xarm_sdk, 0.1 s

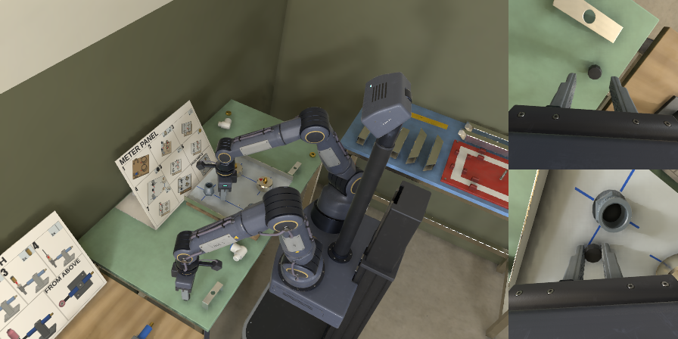R 443 44 74, 0 0 -100, 56 -83 0, 23. L 333 428 63, 1 0 -100, -38 93 0, 48. Base. Camera -79 997 1296, 28 -65 -70, -87 -48 10
right.set_servo_cartesian([443.3, 43.7, 74.5, 179.9, -0.1, 34.2])
right.set_gripper_position(180)
left.set_servo_cartesian([333.3, 428.3, 62.9, -179.9, 0.3, -157.7])
left.set_gripper_position(370)
base.move(0.0, 0.0, 0.0)

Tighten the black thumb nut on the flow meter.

right.set_servo_cartesian([443.5, 43.4, 75.7, 180.1, -0.1, 34.3])
right.set_gripper_position(296)
left.set_servo_cartesian([333.2, 428.4, 62.8, -179.9, 0.3, -157.7])
